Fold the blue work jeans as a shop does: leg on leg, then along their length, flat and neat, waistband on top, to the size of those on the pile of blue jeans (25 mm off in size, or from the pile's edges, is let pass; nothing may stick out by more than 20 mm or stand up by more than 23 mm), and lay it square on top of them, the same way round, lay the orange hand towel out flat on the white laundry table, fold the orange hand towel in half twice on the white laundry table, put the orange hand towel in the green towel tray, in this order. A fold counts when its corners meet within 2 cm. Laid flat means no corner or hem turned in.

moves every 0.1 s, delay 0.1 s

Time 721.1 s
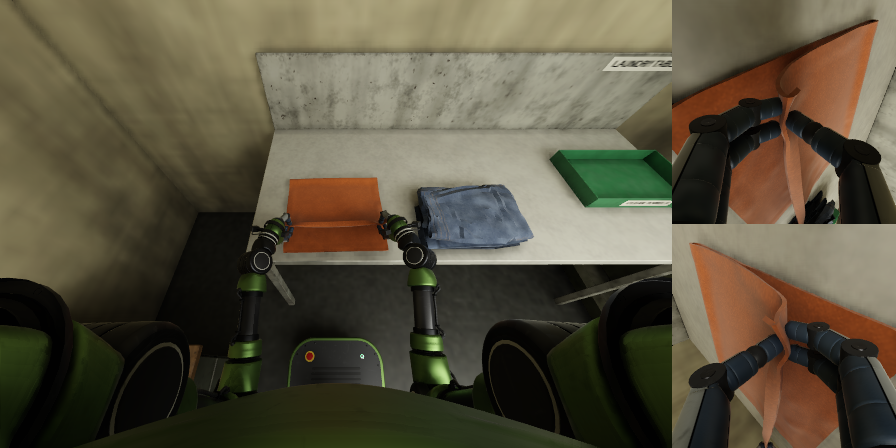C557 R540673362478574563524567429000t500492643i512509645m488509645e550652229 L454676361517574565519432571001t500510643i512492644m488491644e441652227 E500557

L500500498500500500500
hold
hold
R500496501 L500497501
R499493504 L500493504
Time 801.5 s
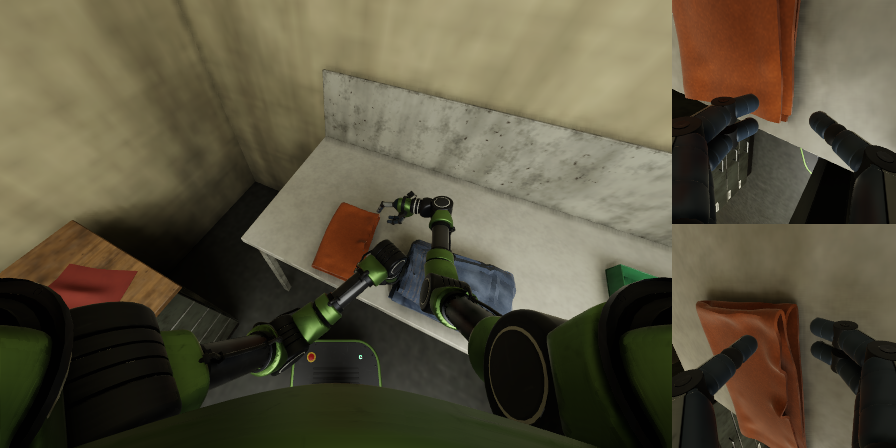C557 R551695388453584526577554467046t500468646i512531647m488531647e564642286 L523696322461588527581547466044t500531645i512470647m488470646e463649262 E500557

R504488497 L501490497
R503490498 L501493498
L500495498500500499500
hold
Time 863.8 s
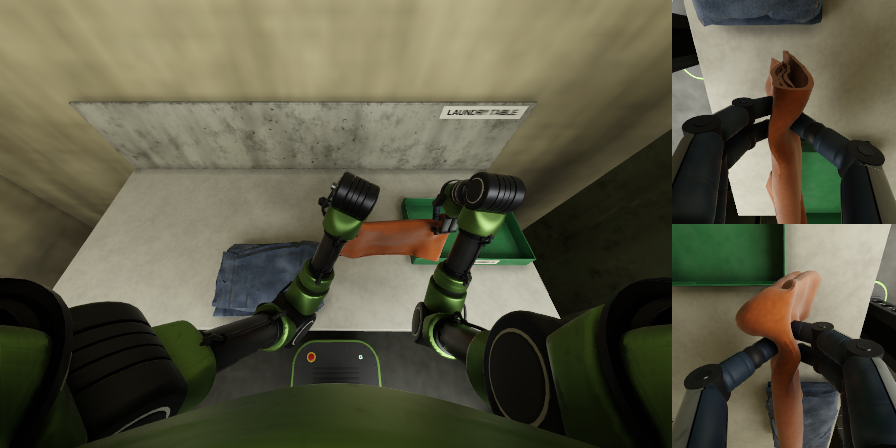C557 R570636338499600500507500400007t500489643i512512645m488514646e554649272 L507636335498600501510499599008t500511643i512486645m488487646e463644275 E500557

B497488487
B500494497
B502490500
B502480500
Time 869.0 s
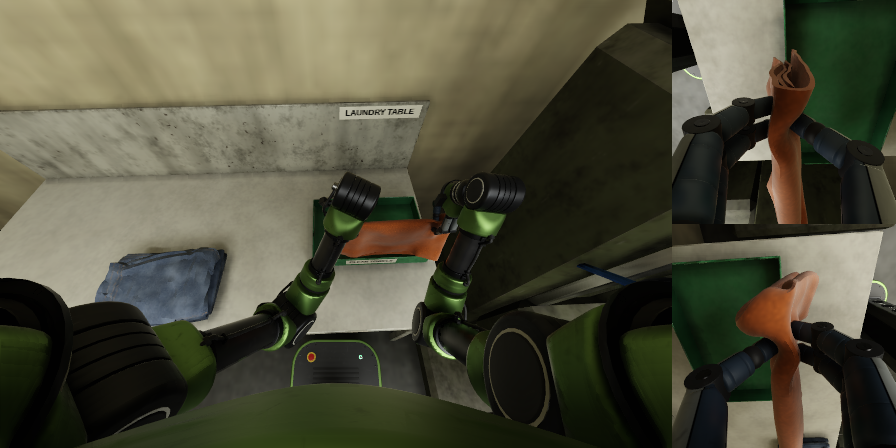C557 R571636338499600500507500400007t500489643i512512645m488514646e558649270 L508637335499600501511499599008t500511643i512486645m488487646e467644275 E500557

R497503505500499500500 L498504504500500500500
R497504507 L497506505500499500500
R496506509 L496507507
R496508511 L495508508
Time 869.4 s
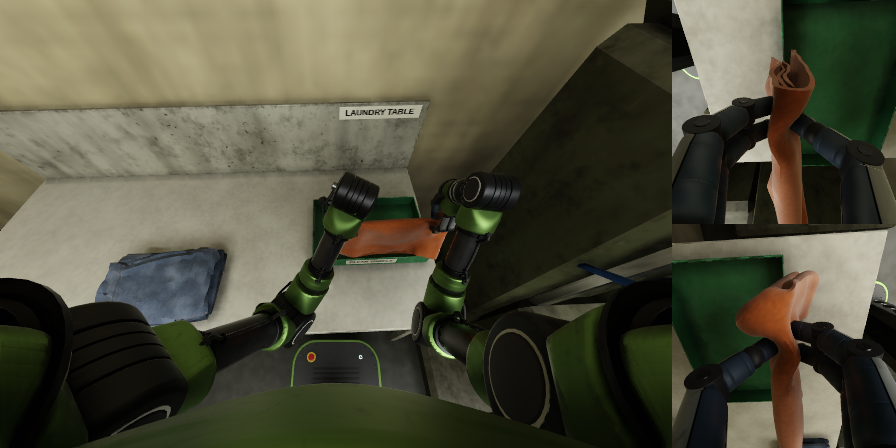C557 R571637341499600500508500400007t500489643i512512645m488514646e558649271 L507638337498600501510500600008t500511643i512486645m488487646e467644276 E500557

R495509513500499500500 L495509509500499500500
R495510513 L495510510
R495510513 L495510511500499500500
R495511513500499500500 L495511511500499499500
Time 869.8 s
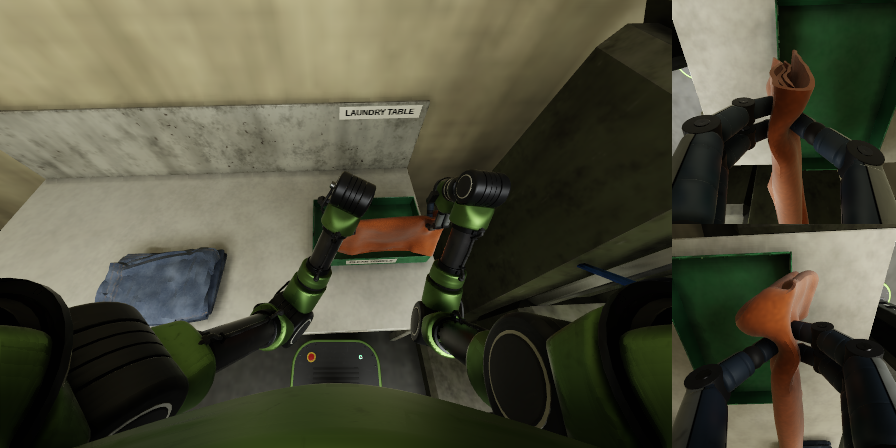C557 R569640345499600499509500400007t500489643i512512645m488514646e557649271 L506642340498600500509500600008t500511643i512486645m488487646e465645276 E500557

R495512512 L496512511
R495513511501499500500 L496513511501499500500
R495513510 L497514510
R496514509 L497515509
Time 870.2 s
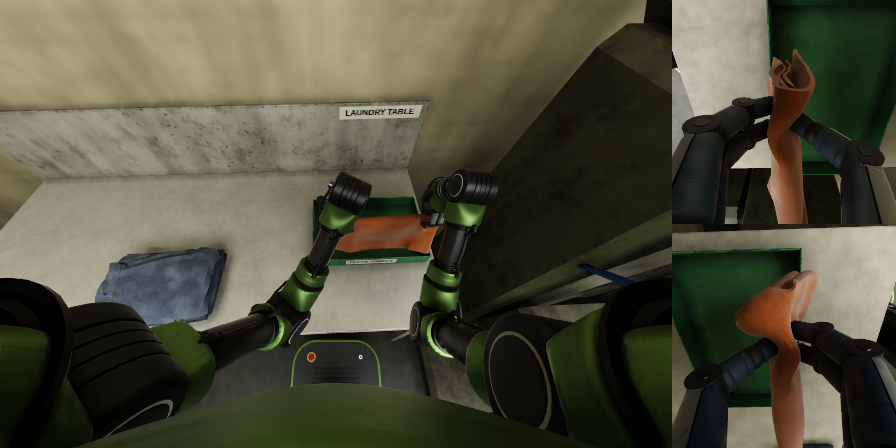C557 R568645349499600499510500401007t500489643i512512645m488514646e556649271 L505646344499600500507500600008t500511643i512486645m488487646e464645276 E500557

R497516509 L497516508500500500500
R497517508500500499500 L497517507
R497518507 L497517507
R498517507 L498517506
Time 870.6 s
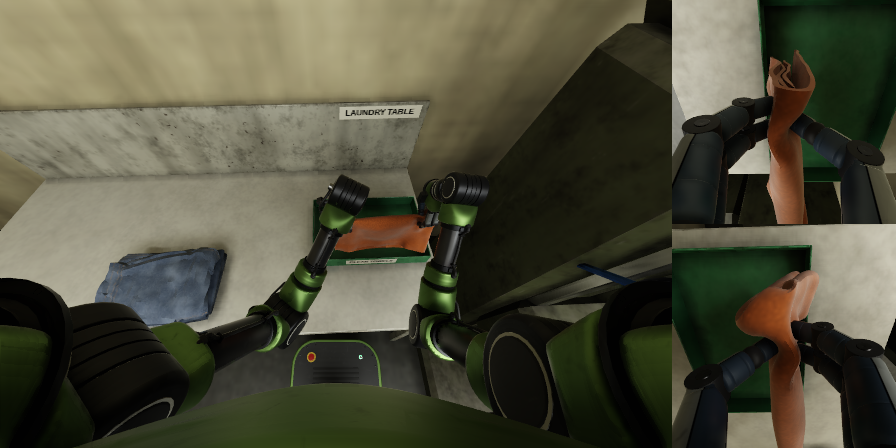C557 R567650353499600499510500401007t500489643i512512645m488514646e556650270 L505651347498600500507500600008t500511643i512486645m488487646e462646275 E500557

R498517506 L498517505
R499517506 L498518504
R499518505 L498519503
R499518503 L498519502
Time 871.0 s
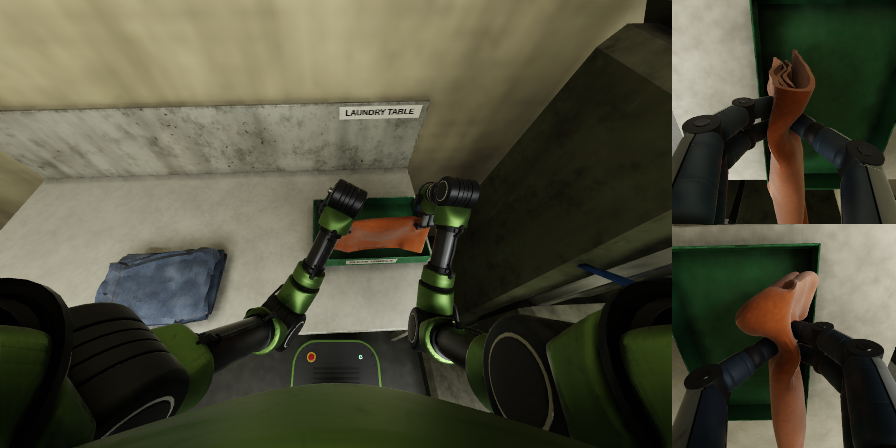C557 R567656355500600499510499401007t500489643i512512645m488514646e555650268 L504657350498600500507500600008t500511643i512486645m488487646e461647274 E500557

R498517501 L498518501
R498516500 L499516501
R498515500 L499515500
R499513500 L499513500
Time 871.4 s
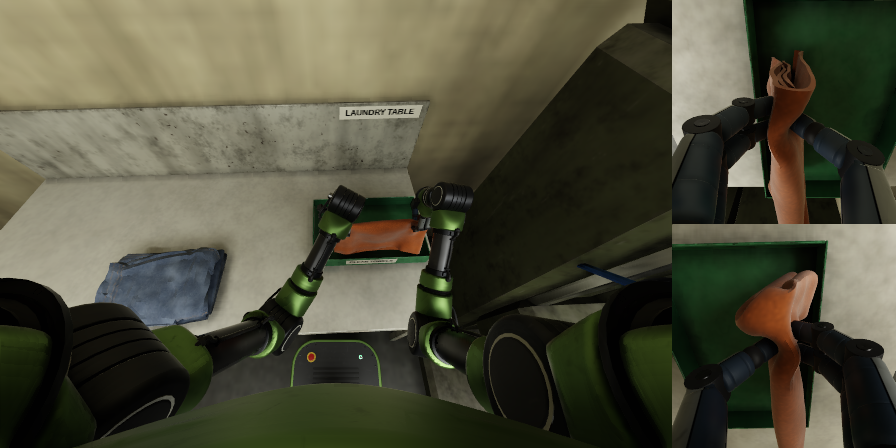C557 R567662356500600499510500401007t500489643i512512645m488514646e554651265 L504663350498600500507500600008t500511643i512486645m488487646e459648272 E500557

R499511500 L499510500
R500508499 L499507500
R499506499 L499505500
hold
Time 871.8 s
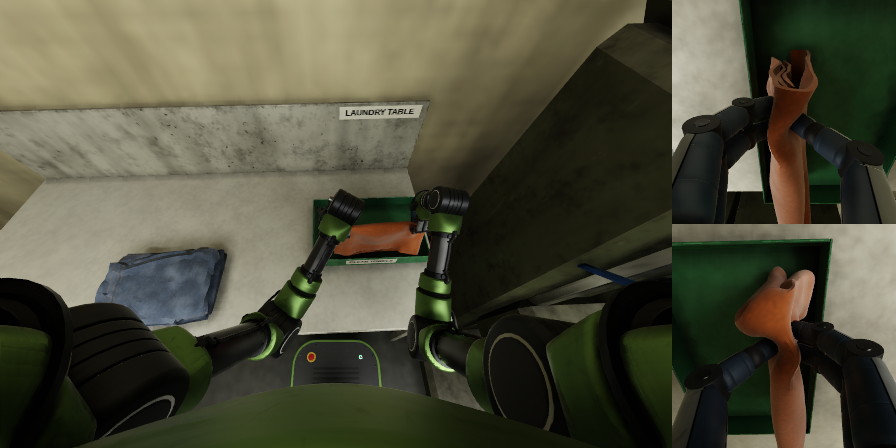C557 R567666356500600500510500401007t500489643i512512645m488514646e554651263 L504667351498600500507500600008t500511643i512486645m488487646e458648271 E500557

L499501499
hold
hold
hold
hold
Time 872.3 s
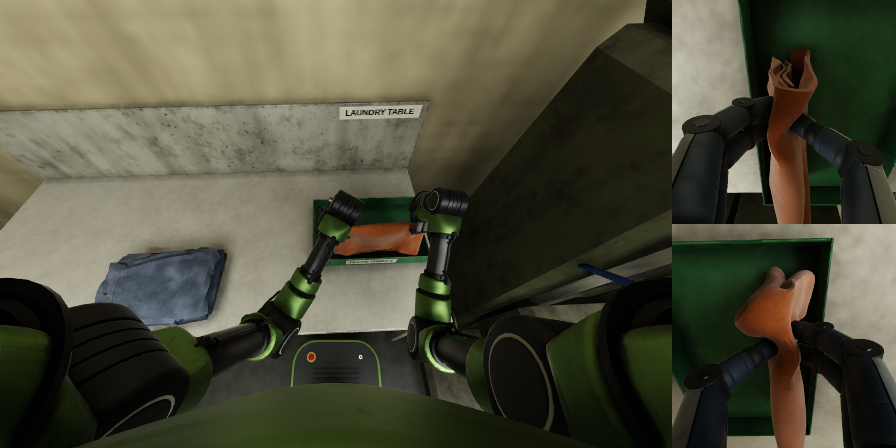C557 R567667356500600500510500401007t500489643i512512645m488514646e554651263 L504668351498600500507500600008t500511643i512486645m488487646e458648270 E500557

L498499499
hold
hold
hold
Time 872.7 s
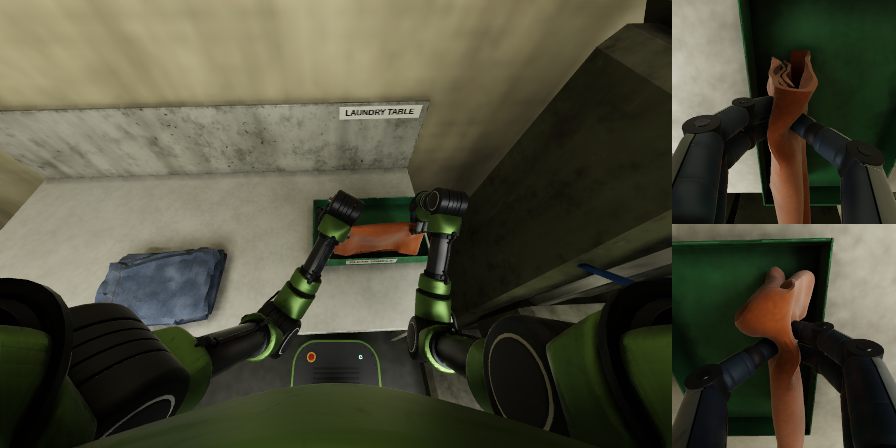C557 R567667356500600500510500401007t500489643i512512645m488514646e554651263 L504668351498600500507500600008t500511643i512486645m488487646e458648270 E500557

R499499499
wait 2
R499499500 L499500500
R499500501 L499501502500500499500
R499502503 L499502504
R499503504 L499504505
R498505506500500501500 L498506507
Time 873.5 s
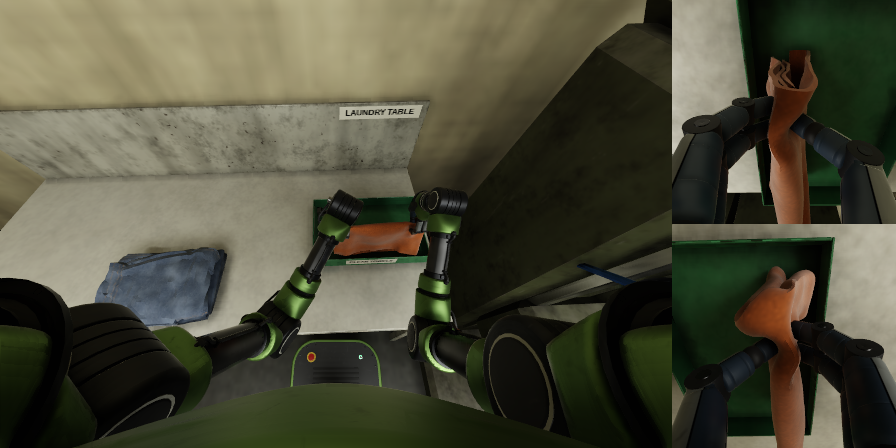C557 R566667357500600500510500401007t500489643i512512645m488514646e554651263 L504668352499600500507500600008t500511643i512486645m488487646e458648271 E500557

R498506508499500501500 L498507508
R498509510 L498509510500501500500
R498510512 L498510512
R498512513 L498512513499501500500
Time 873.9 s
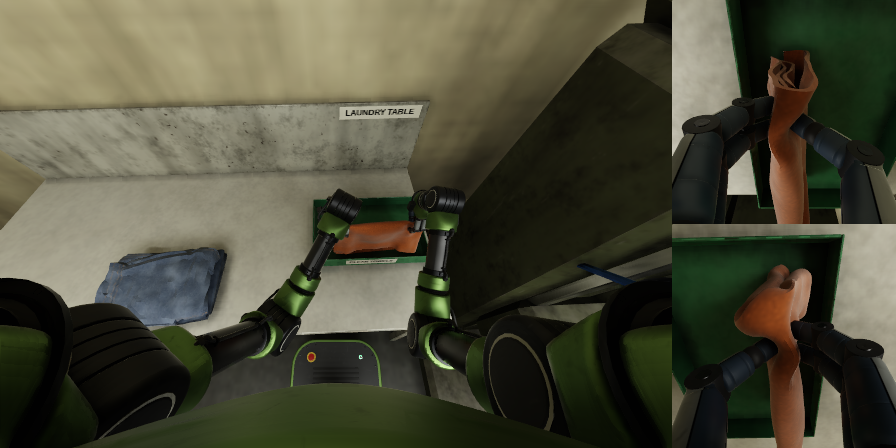C557 R566669359499600499511499401007t500489643i512512645m488514646e554651265 L504670354499600500507500600008t500511643i512486645m488487646e458648272 E500557

R499512513499501499500 L498512514
R500513513 L499513513
R500514512 L499513513499500499500
R499514512499500500500 L499513512499500499500i500512495
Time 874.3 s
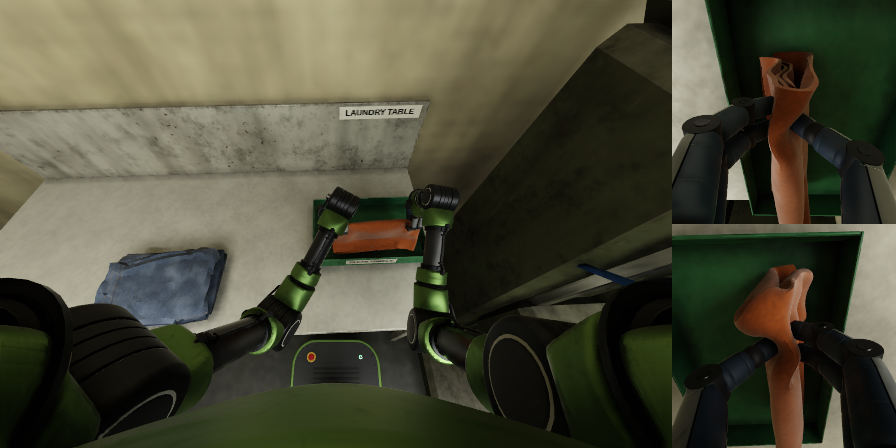C557 R566673364500600497510497401007t500489643i512512645m488514646e554650268 L503675359499600499508501600008t500511643i512486645m488487646e458647274 E500557

R499513511 L498513512498500500500
R498513511499500500500 L499514511
R498514511499500500500 L499514512
R498514511498500500500 L500514512499500500500
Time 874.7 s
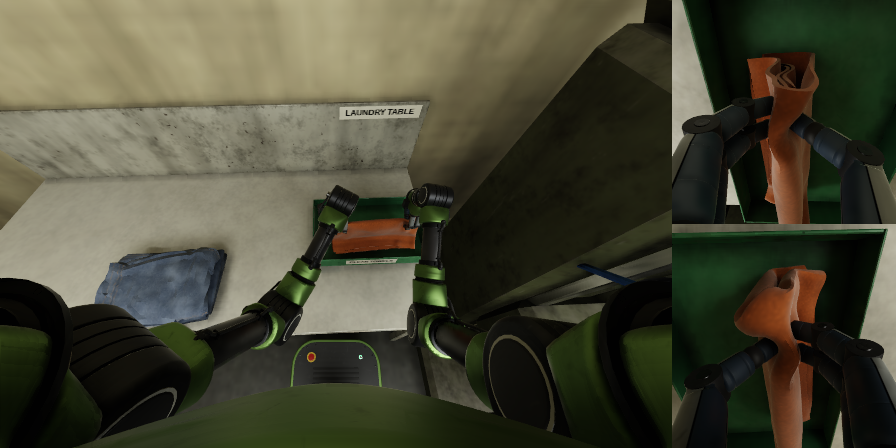C557 R566678368499600496510496401007t500489643i512512645m488514646e555649271 L503679363499600497508503600008t500511643i512486645m488487646e459646277 E500557

R499514512 L500514512
R499514512 L500514512498500500500
R500514512499500500500 L499514512
R500513512 L499514512
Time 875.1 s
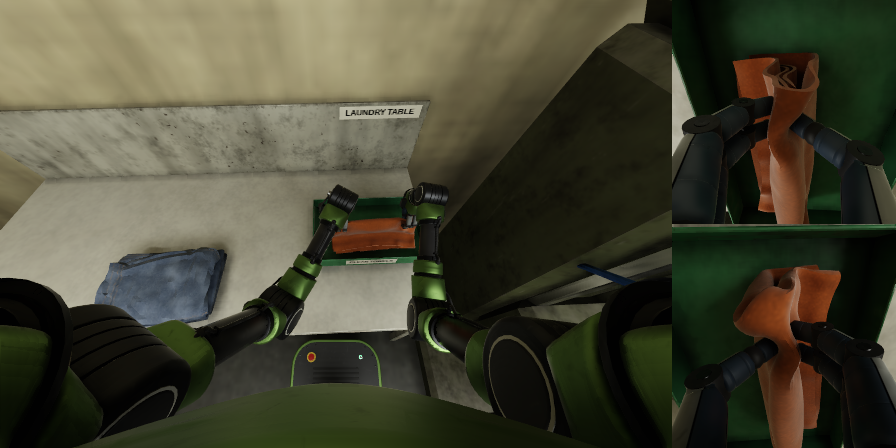C557 R566683372499600494510494401007t500489643i512512645m488514646e555648274 L503684367499600495508505600008t500511643i512486645m488487646e460644280 E500557

R500513512499500499500 L498514511499501500500
R499513511498501499500 L499514511
R498513511 L499514511498500500500
R498513512 L499514511
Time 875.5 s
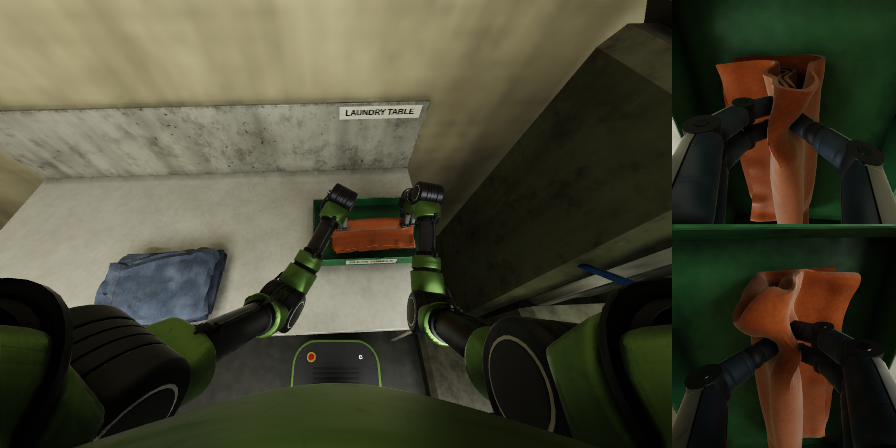C557 R566688376500600492510492401007t500489643i512512645m488514646e555647278 L503689372499600494508506599008t500511643i512486645m488487646e461643283 E500557

R498514512499500500500 L499514512498500500500
R499513513499500500500 L499513513
R499514512498500500500 L499513513
R500514512 L499513513499500500500
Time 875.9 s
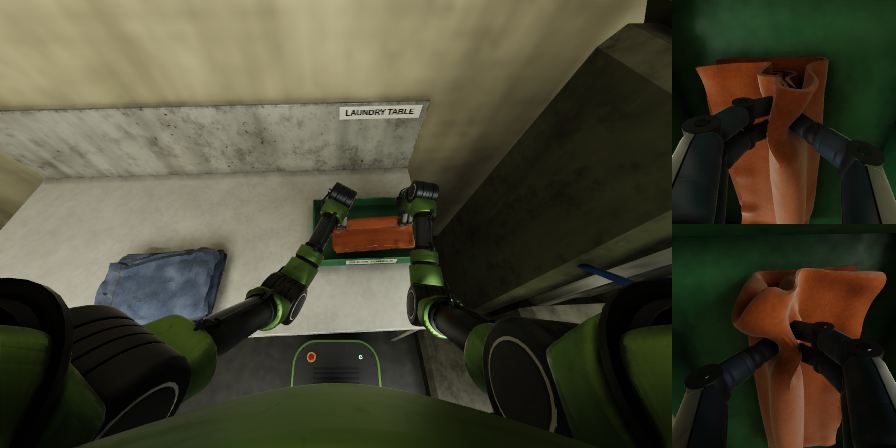C557 R566693380500600491510491401007t500489643i512512645m488514646e555645282 L503694376498600491508509599008t500511642i512486645m488487646e462640287 E500557

R500514512498500500500 L499514512498500500500
R499514512 L499514512
R499513513498500499500 L499513512498500500500
R499512511 L499512512
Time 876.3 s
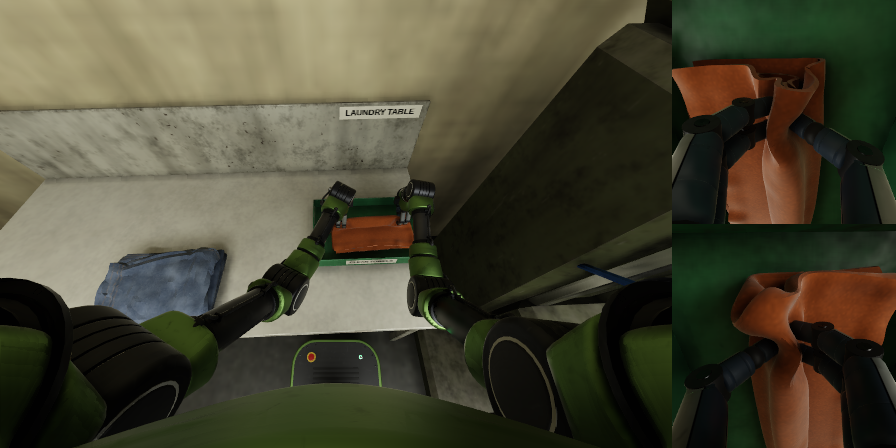C557 R566698385500599488510488401007t500489643i512512645m488514646e556643287 L503699380498599489508511599007t500511642i512486645m488487646e464637292 E500557

R499510510 L499510511
R499508508499500500500 L499508510
R499507508 L498507508499501500500
R499506506 L499505507
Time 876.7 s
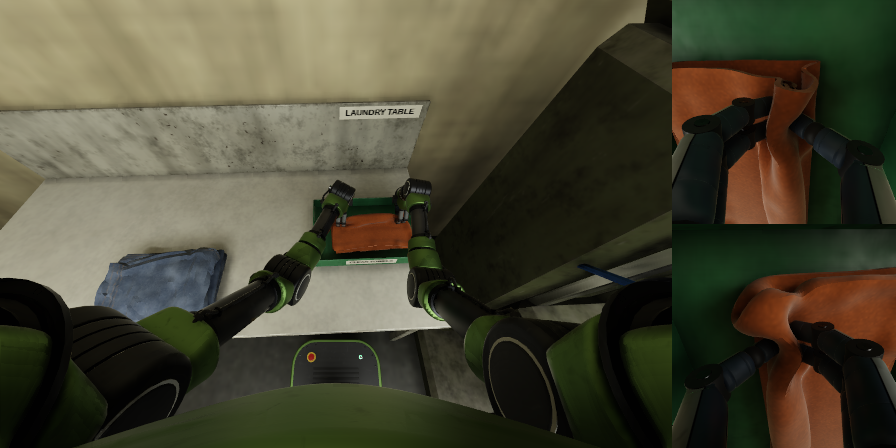C557 R566701389501599487510487401007t500489643i512512645m488514646e556640292 L503702384498599488508512599007t500511642i512486645m488487646e465634297 E500557

R499505505 L499504505
hold
hold
hold
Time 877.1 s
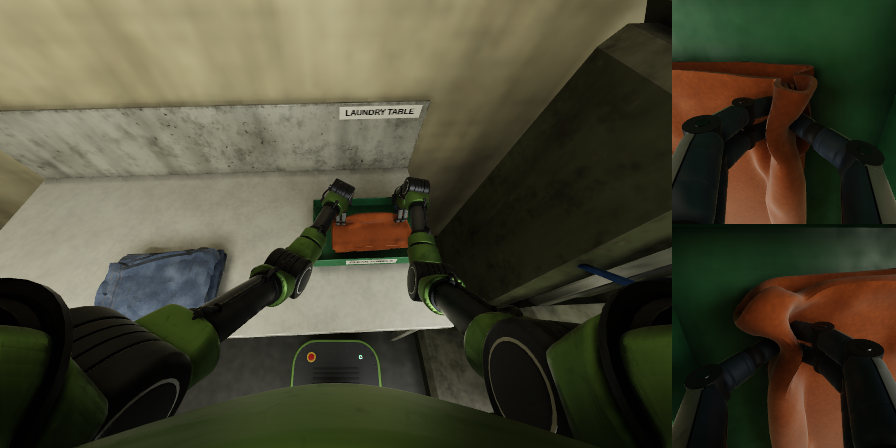C557 R566703391500599486510486402007t500489643i512512645m488514646e556638295 L503704386498599487508513599007t500511642i512486645m488487646e466631300 E500557

hold
L499499500
R499499500
R499498500 L499497502
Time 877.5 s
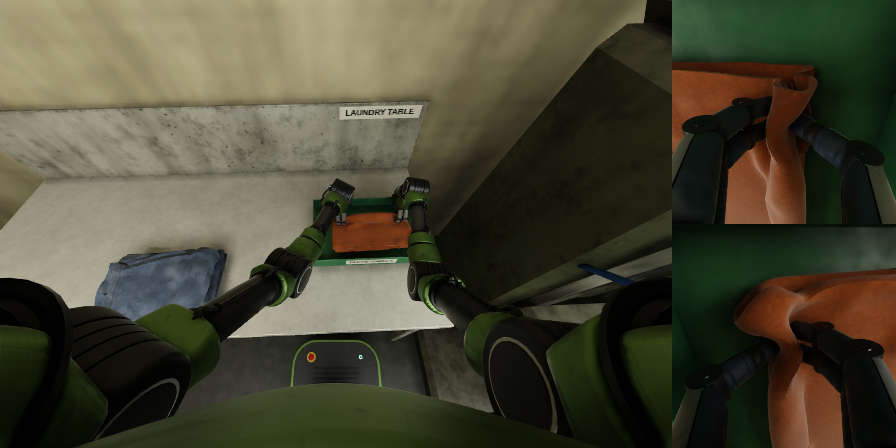C557 R566703391500599486510486401007t500489643i512512645m488514646e556638295 L503704386498599487508513599007t500511642i512486645m488487646e466631300 E500557

R499496501 L499496503500499500500
R500496501 L499495505
R500497502500501499500 L499497506
R500500502 L499499506
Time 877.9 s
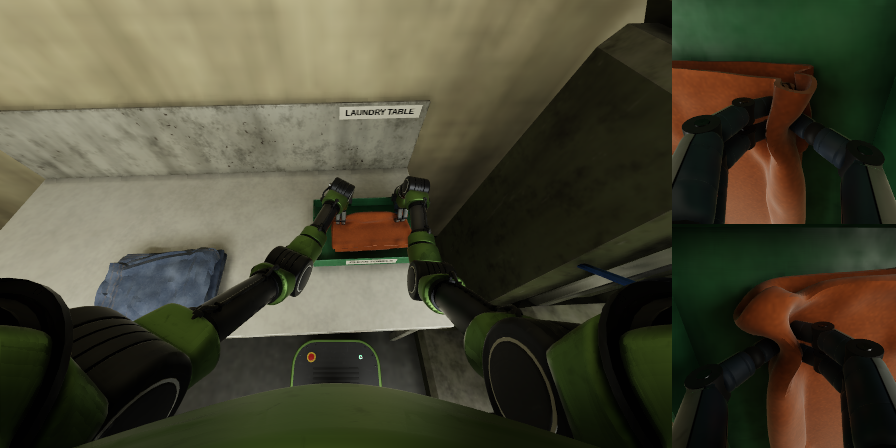C557 R566702391500599486510486402007t500489643i512512645m488514646e556638295 L503703387498599487508513599007t500511642i512486645m488487646e466630301 E500557

R499502502 L499502505
R499503502500500500500 L499503504
R499503501 L499503503
hold
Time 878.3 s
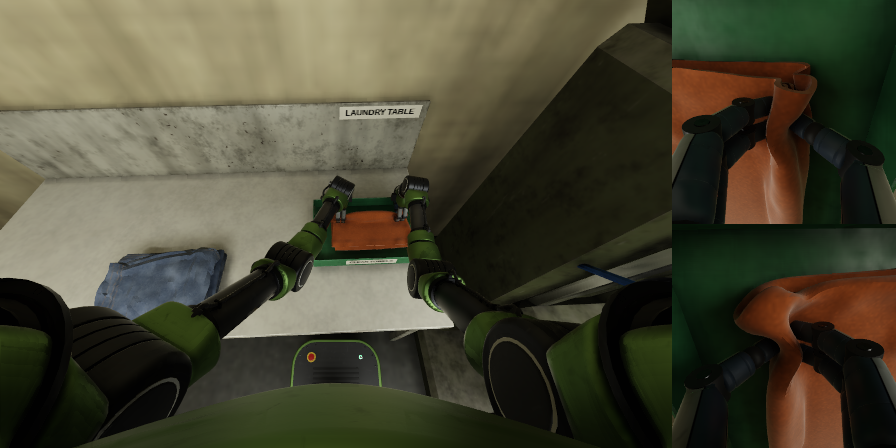C557 R566703392501599486509486401007t500489643i512512645m488514646e556637296 L503704389498599487507513599007t500511642i512486645m488487646e467628303 E500557

hold
hold
hold
R500499501t500511496i500491497m500489496 L499499501t500490496i500510496m500510496
R500497502t500503499i500497499m500495498 L499497503499501500500t500497499i500504498m500504498
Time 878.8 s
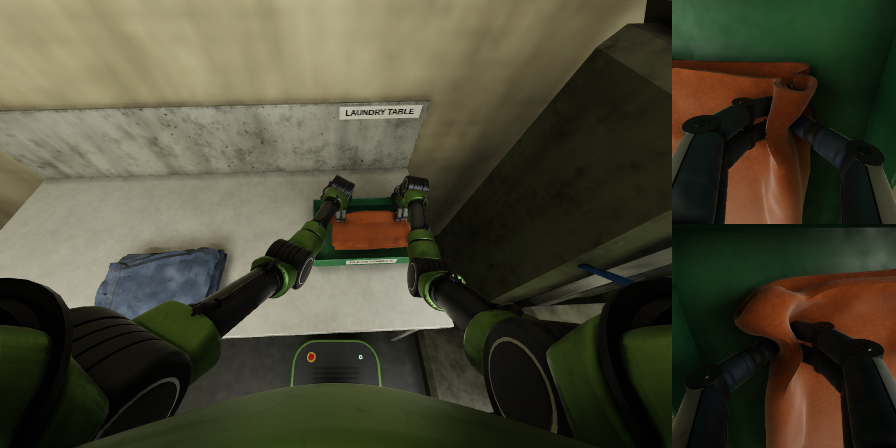C557 R566703393501599486510486402007t500489643i512512645m488514646e556637297 L503704390498599487507513599008t500511642i512486645m488487646e467627304 E500557

R500495503t500486502i500512501m500510500 L499495504t500514503i500489501m500489501
R500493503t500491502i500507501m500505501 L499493504t500510503i500494501m500494501
R499489503t500482502i500515501m500513501 L499489502t500519503i500485501m500485501
R499484502t500481501i500518500m500520500 L499486501t500520500i500484500m500483500
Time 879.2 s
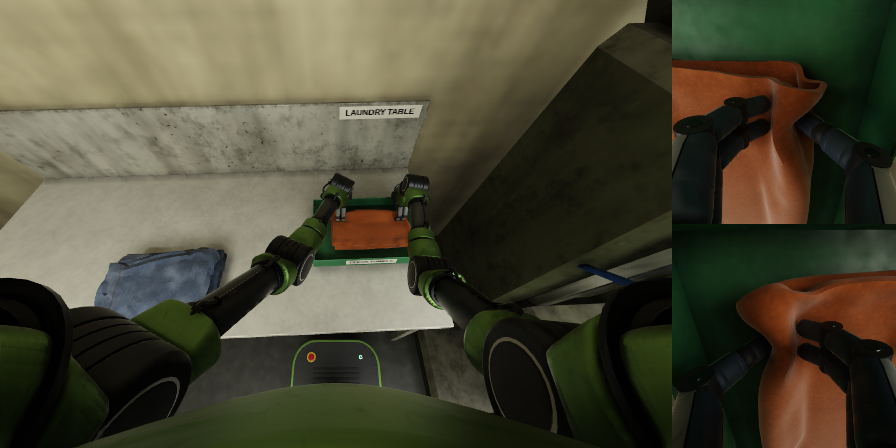C557 R566702393501599486510486402023t500480645i512520646m488520646e556636297 L503703391498599486508514599024t500521645i512480646m488480647e467626305 E500557

R499479500502500500500t500485500i500514500m500515500 L499481499501500500500t500514500m500486500
R499476498t500499500i500502500m500502500 L499476499503500500500t500500499i500499500m500499500
R499472496504500500500t500496500i500504500m500503500 L499471497504500500500t500503500i500495500m500495500
R499469494505500500500t500496500i500504500m500503500 L499469495505500500500t500504500i500495500m500495500
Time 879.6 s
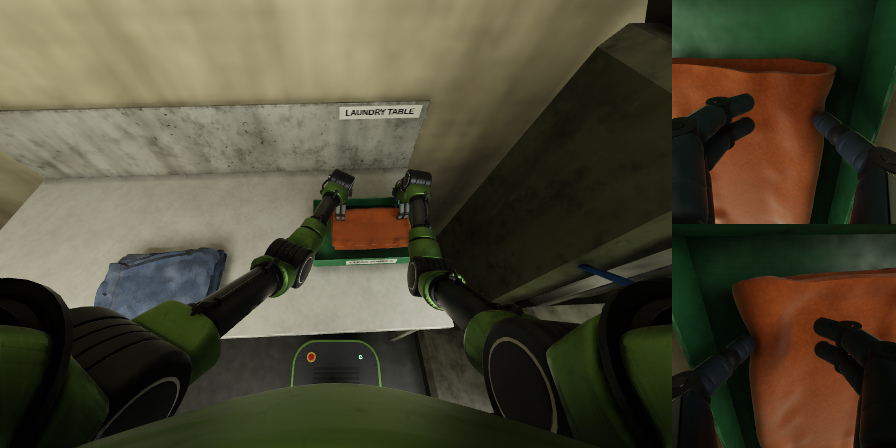C557 R566695394501599487510487401050t500466645i512533647m488533647e556636297 L503697392498599488508512599049t500534645i512467646m488468647e467627304 E500557

R499472491i500506500m500505500 L499473492505499499500t500509500i500490500m500490500
R499476489504500501500i500503500 L499478488506499499500t500503500i500497500m500497500
R499477484503500501500t500493500i500508500m500508500 L498481483508498499500t500509500i500491500m500491500
R498476480504500501500t500496500i500504500m500504500 L497482478510498500500t500504500i500496500m500496500
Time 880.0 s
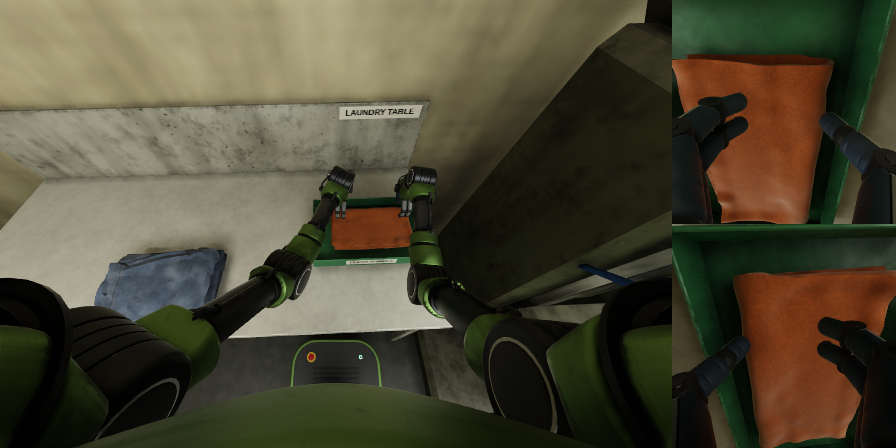C557 R566687392500600492510492401059t500461645i512537647m488537647e556639293 L503688390499600494507506600063t500540645i512460647m488461647e465632299 E500557

R498476473504500500500t500491500i500509500m500509500 L497484472511497500500t500512500i500488500m500488500
R499479469504500500500t500494500 L498487468511497500500t500503500i500497500m500497500
R499484465 L499491466510497500500t500510500i500490500m500490500
R500487463502500500500t500497500i500504500m500504500 L500495465509497500500t500504500i500496500m500496500
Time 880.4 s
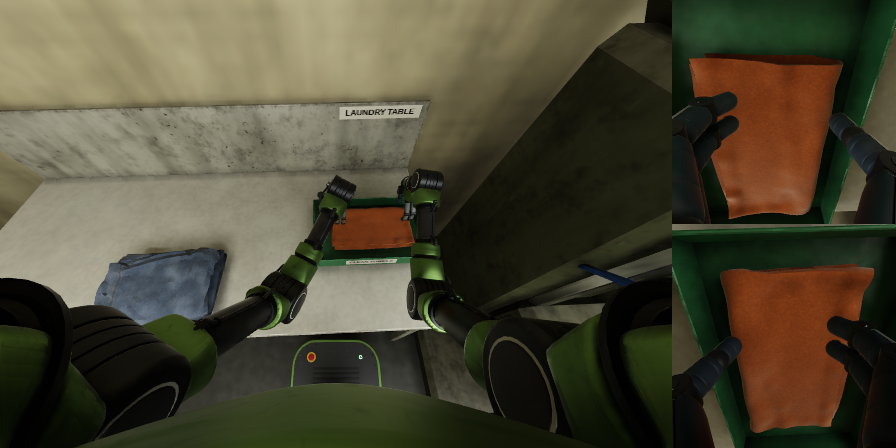C557 R565680384500600497510497401076t500453646i512546647m488546647e556644285 L502684382499600507504494600080t500549646i512452647m488452647e462640287 E500557

R500489462t500494500i500507500m500507500 L500498465509497500500t500512500i500488500m500488500
R500490463501500500500t500494500 L499499466509497500500t500514500i500486500m500486500
R499492468501500500500 L499499471508498500500
R498493474 L499499477506498500500m500493499
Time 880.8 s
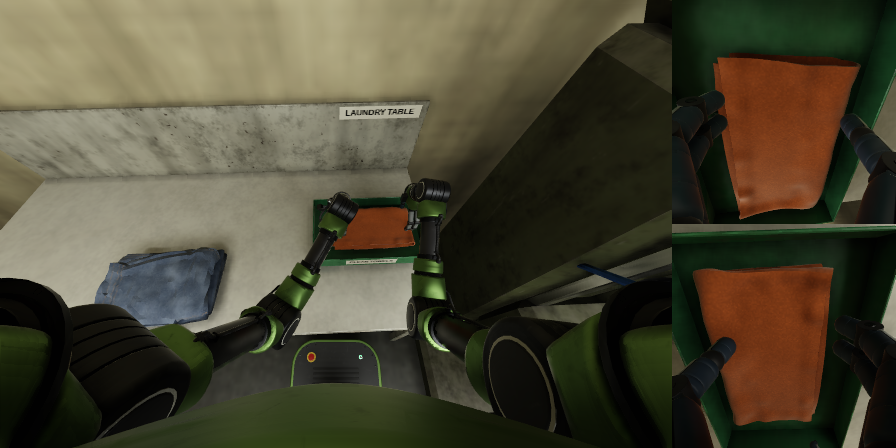C557 R565676372500600499510499400088t500447646i512552647m488552647e555648274 L502683371499599517501483599107t500563646i512439647m488439647e458647274 E500557

R498496484 L499499486
hold
hold
R499499499
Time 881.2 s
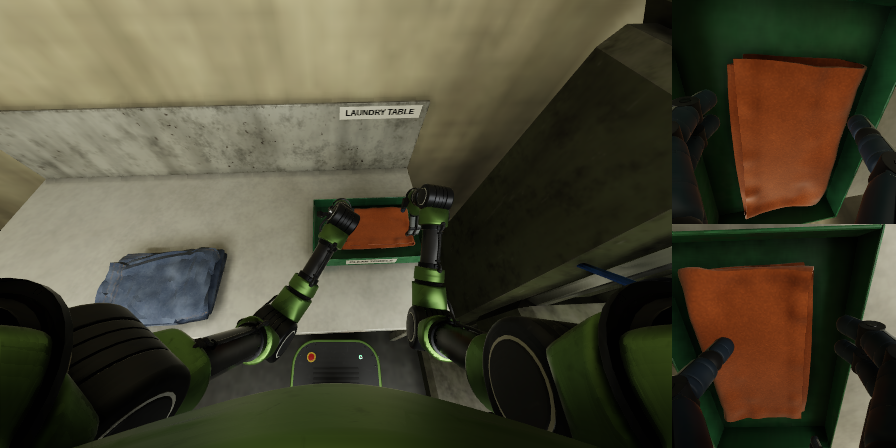C557 R565675367500600500510500400090t500446646i512553647m488553647e554650269 L502683367499598521500479598115t500567646i512435647m488435647e456649269 E500557

hold
hold
L499505496
L499512494501500500500
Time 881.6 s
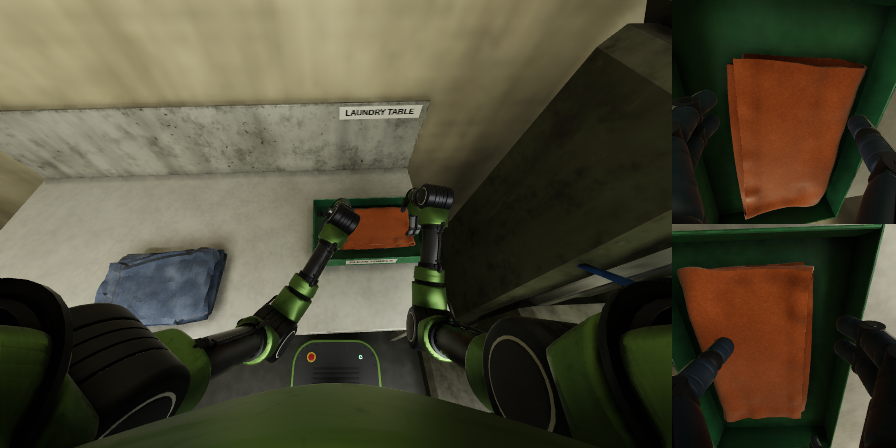C557 R565675367500600500510500400090t500446646i512553647m488553647e554650269 L502683367499598521500479598115t500567646i512435647m488435647e455649268 E500557

L498521492
L497528492
L496532493
L497533495
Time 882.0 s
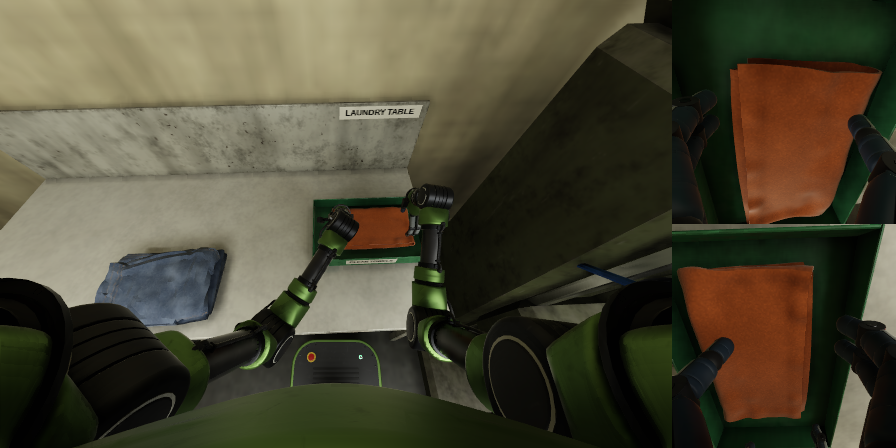C557 R565675367500600500510500400090t500446646i512553647m488553647e554650269 L502690365499598521500479598115t500567646i512435647m488435647e454650266 E500557

L498531496
L499527497
L500521499
L500517500
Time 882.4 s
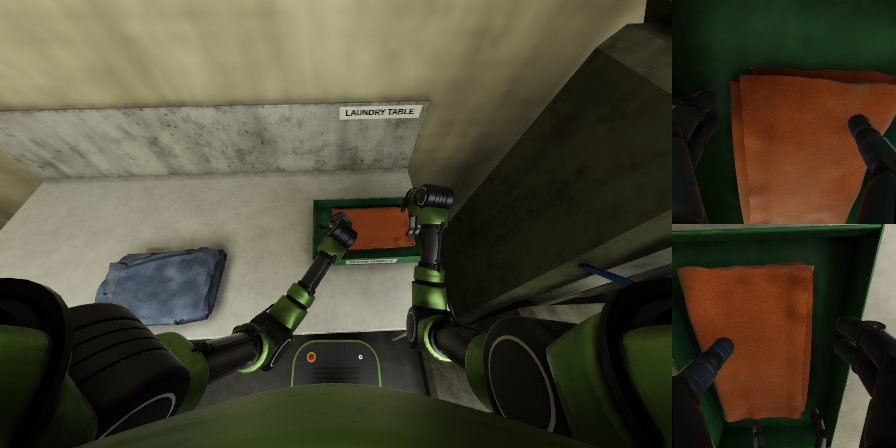C557 R565675367500600500510500400090t500446646i512553647m488553647e554650269 L501700364499598521500479598115t500567646i512435647m488435647e453651264 E500557

L500511501
L499506503
L499503504
L500501505
